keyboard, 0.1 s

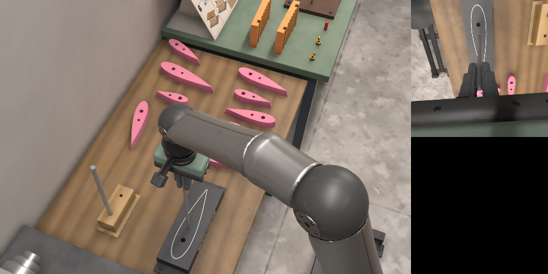R -63 951 554, 0 100 0, -92 0 38, 7. Base. Camera 1985, -1 81 58, 100 2 0

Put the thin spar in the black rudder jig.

> d1 f3 w1 x7
